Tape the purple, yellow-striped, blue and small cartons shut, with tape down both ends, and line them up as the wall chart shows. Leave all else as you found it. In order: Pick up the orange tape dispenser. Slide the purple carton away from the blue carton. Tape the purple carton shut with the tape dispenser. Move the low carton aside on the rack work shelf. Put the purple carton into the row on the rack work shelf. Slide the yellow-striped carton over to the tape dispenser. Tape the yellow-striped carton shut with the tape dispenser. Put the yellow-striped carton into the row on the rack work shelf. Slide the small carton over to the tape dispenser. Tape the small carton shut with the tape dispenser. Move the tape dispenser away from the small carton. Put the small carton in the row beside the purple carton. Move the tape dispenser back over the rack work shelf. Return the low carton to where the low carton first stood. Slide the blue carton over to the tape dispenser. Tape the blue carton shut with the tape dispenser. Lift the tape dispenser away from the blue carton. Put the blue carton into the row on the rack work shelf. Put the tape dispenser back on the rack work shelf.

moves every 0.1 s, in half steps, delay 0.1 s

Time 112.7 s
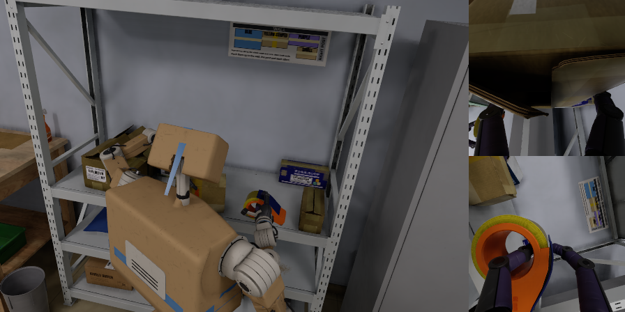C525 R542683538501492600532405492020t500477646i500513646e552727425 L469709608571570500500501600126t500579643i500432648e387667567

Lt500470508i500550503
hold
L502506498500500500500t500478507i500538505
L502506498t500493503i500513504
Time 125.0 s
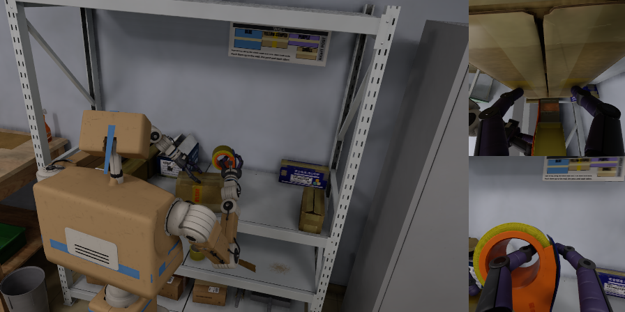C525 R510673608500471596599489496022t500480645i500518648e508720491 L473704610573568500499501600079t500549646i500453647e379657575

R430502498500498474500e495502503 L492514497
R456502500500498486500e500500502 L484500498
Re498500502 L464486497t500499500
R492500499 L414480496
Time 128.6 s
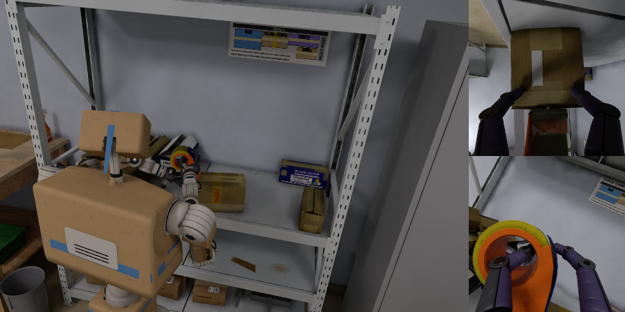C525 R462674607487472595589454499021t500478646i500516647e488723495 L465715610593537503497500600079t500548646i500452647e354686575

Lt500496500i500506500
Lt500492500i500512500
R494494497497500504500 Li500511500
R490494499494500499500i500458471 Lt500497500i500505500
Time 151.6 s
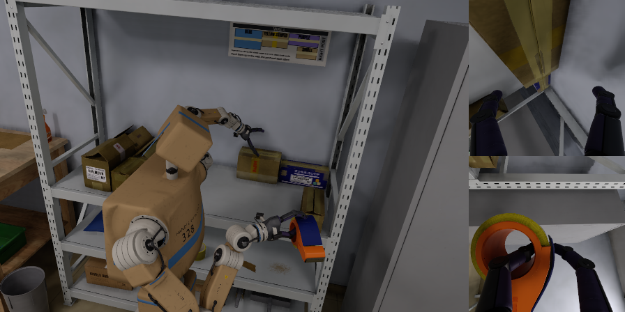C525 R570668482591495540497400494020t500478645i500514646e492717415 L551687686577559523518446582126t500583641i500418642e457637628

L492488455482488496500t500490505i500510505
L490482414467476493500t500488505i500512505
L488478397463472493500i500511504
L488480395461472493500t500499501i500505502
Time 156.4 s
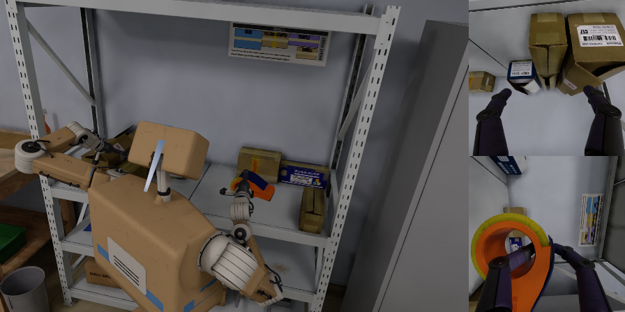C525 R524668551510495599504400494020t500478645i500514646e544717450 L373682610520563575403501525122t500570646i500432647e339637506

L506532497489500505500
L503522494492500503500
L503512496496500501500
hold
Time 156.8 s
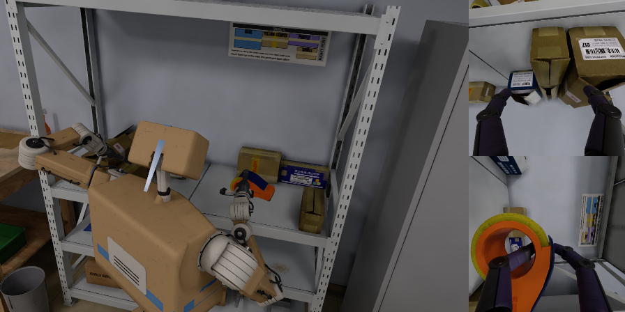C525 R524668551510495599504400494020t500478645i500514646e544717450 L374690610519570569403500526122t500570646i500432647e339636511

hold
hold
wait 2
L497496495
hold
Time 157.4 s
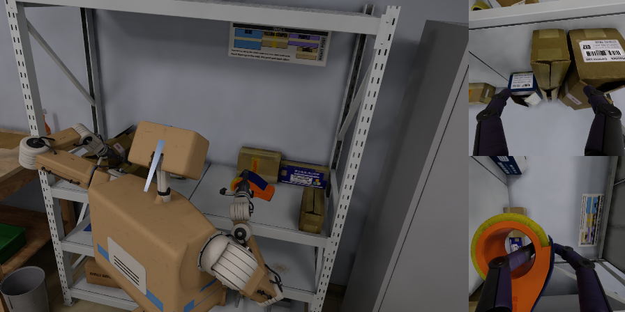C525 R524668551510495599504400494020t500478645i500514646e544717450 L374691610518570569403500526122t500570646i500432647e339636511

hold
hold
L504544503
L507590507
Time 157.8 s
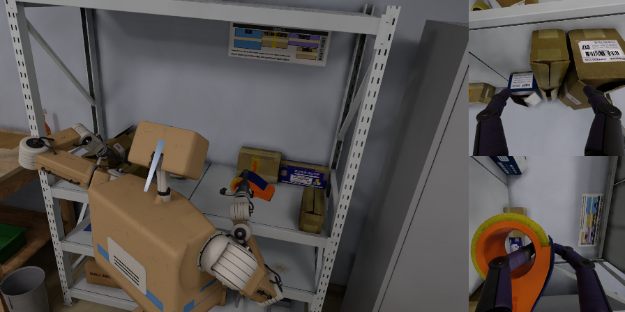C525 R524668551510495599504400494020t500478645i500514646e544717450 L374690609518570569403500526122t500570646i500432647e339636511

L507604511
L507592509500500502500
L507574509
L507558511
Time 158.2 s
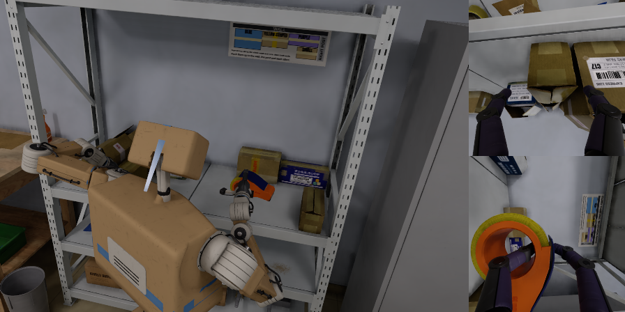C525 R524668551510495599504400494020t500478645i500514646e544717450 L375710612519570569403500526122t500570646i500432647e337645517

L506532515
L506514517
L508502517
L510498517
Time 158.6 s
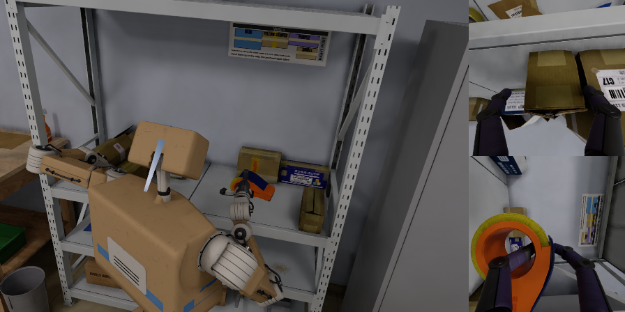C525 R524668551510495599504400494020t500478645i500514646e544717450 L376720616518570569403500526122t500570646i500432647e338649523

L512496518
L510496517
L507496509t500499500
hold
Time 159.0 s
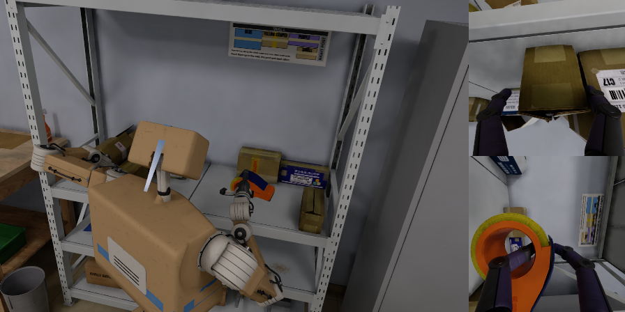C525 R524668551510495599504400494020t500478645i500514646e544717450 L378720620518570569403500526122t500570646i500432647e339650528

Rt500527488i500462476
L500496498
Lt500494501i500504500
Lt500495500
Lt500495500
Lt500497500i500503500
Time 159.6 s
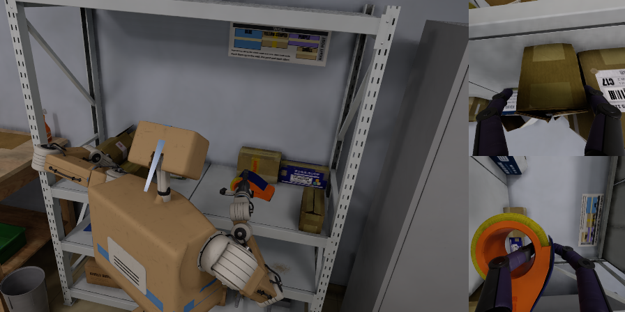C525 R524668551510495599504400494020t500478645i500514646e544717450 L379720621518570569403500526114t500565646i500435647e339650528

Li500503499
Lt500498500i500503499
Lt500497500i500504500
Lt500497500i500505500
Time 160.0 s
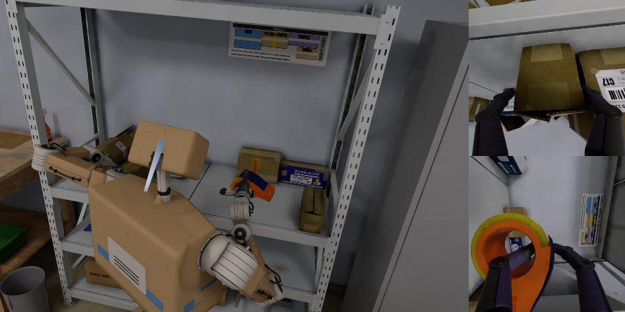C525 R524668551510495599504400494020t500478645i500514646e544717450 L379720621518570569403500526107t500563646i500439647e339650528

Lt500497500i500505500
Lt500497500i500505500
Lt500498501i500505501
Lt500492502i500514502
Lt500485502i500523501
Lt500484501
Lt500483500i500524499
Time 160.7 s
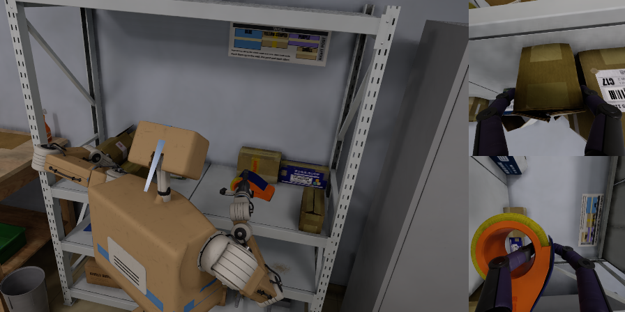C525 R524668551510495599504400494020t500478645i500514646e544717450 L379720621518570569403500526098t500559647i500444647e339650528

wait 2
Li500524500
L503496494
L516494486
L532494476500502500500
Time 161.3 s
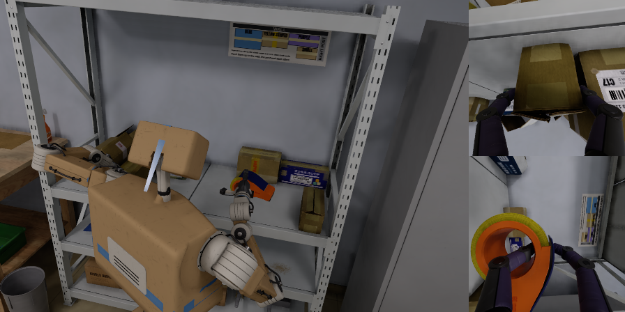C525 R524668551510495599504400494020t500478645i500514646e544717450 L379720621518570569403500526097t500558646i500445647e339650528

L549494468500510500500
L561494464500522500500e500508502
L569496465500532500500
L571496467500536498500
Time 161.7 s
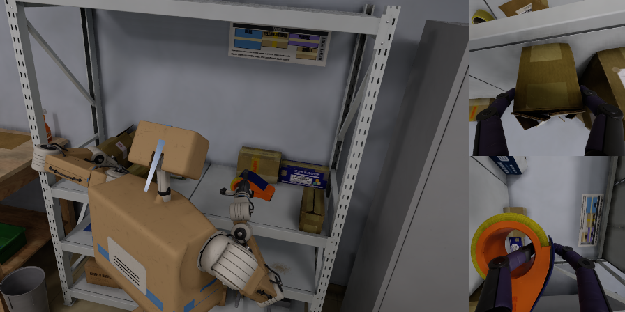C525 R524668551510495599504400494020t500478645i500514646e544717450 L390719614525571566407499536097t500558646i500445647e339650528

L567498471500538498500
L558496478500538500500
L551496481500538500500
L549496484500540500500
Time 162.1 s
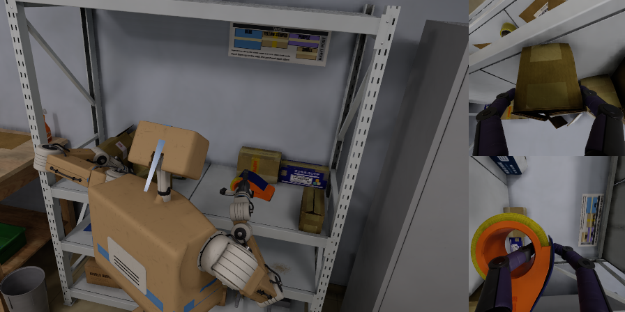C525 R524668551510495599504400494020t500478645i500514646e544717450 L404719609542571557420500560097t500558646i500445647e339651530

L544496488500540500500
L546496488500540498500
L548496490500540498500
L547494492500540500500
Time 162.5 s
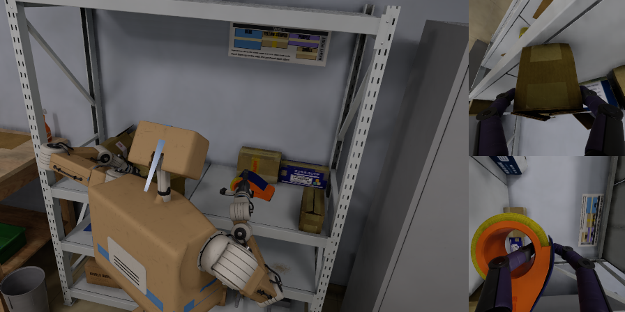C525 R524668551510495599504400494020t500478645i500514646e544717450 L414720607557570542441500581097t500558646i500445647e341651535

L547494492500540500500
L549496495500538500500
L551496499500538500500
L552496501500538500500
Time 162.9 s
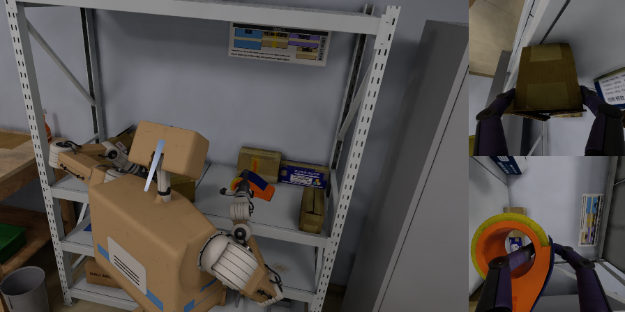C525 R524668551510495599504400494020t500478645i500514646e544717450 L425719606567571523467500594097t500558646i500445647e345654544

L552496501500538500500
L551496499500536500500
L533496498500522500500
L512494498502508500500
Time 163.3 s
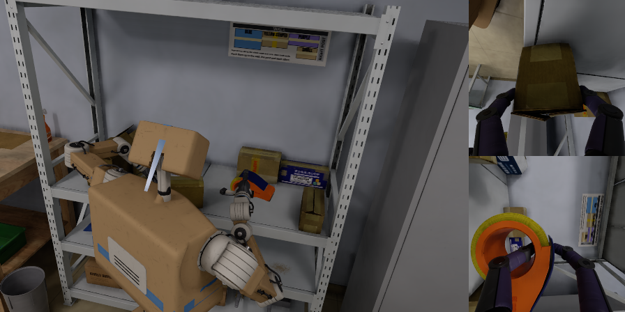C525 R524668551510495599504400494020t500478645i500514646e544717450 L436719606571570505493501600097t500558646i500445647e354658556

hold
L499496496
Lt500488501i500518501
Lt500496501i500506501
Lt500501500i500499500
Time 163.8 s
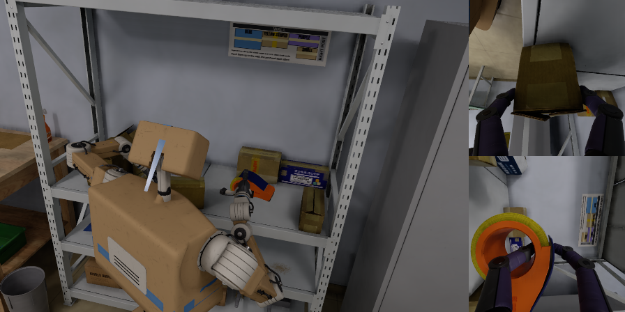C525 R524668551510495599504400494020t500478645i500514646e544717450 L436719606571570504494500600097t500558646i500444647e355659557

Lt500503500i500497500
Lt500505500i500496500
Lt500516499i500484500
Lt500513500
Lt500508500
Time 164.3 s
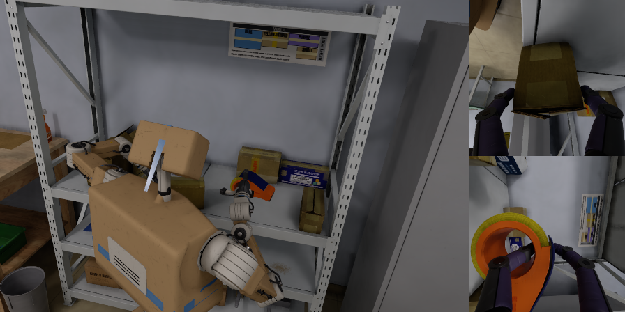C525 R524668551510495599504400494020t500478645i500514646e544717450 L436719606571570504494500600113t500566646i500437647e355659557

Li500498499
Lt500499500i500501500
L500490498
L500460498
L501430496
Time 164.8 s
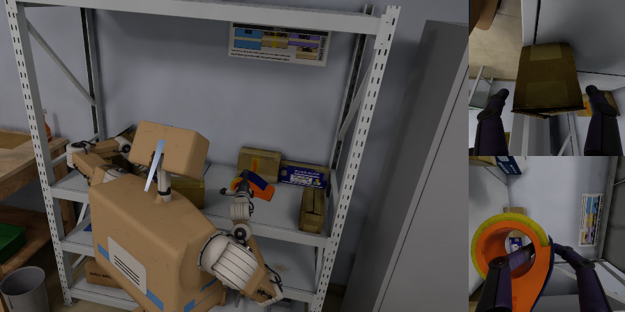C525 R524668551510495599504400494020t500478645i500514646e544717450 L436719606571570504494500600126t500574646i500427647e355659557

L499412496
L501416496
L501446496
hold
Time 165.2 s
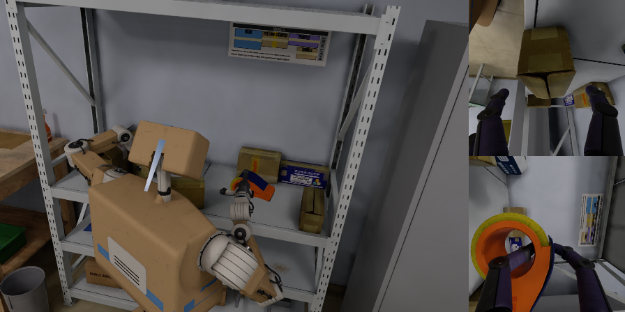C525 R524668551510495599504400494020t500478645i500514646e544717450 L436703606571570505494499600126t500574646i500427647e355658557

hold
hold
L501496496
hold
L524492485500502500500t500488500i500512500
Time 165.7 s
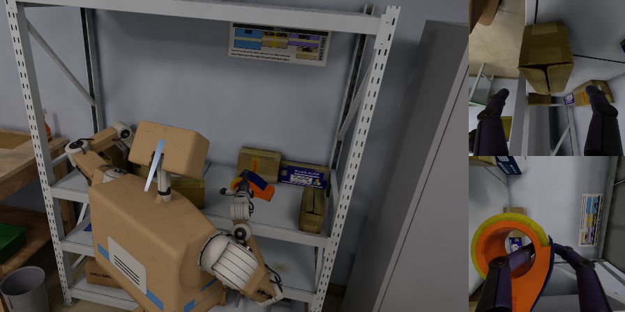C525 R524668551510495599504400494020t500478645i500514646e544717450 L436701606571570504494500600126t500574646i500427647e356658558

L567484465500506500500
L602476449500508498500t500489500i500511500
L611474443500508498500t500493500i500510500
L611474441500510498500t500494500i500511500e559506542
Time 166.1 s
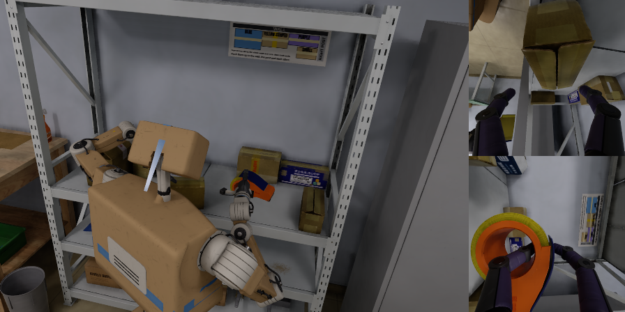C525 R524668551510495599504400494020t500478645i500514646e544717450 L448698601571570502498500600106t500562646i500439647e360659562

L607474442500510498500t500495500i500511500
L607474444500508498500t500494500i500511500
L609474444500508498500t500493500i500511500
L583480457500506498500t500492500i500511500
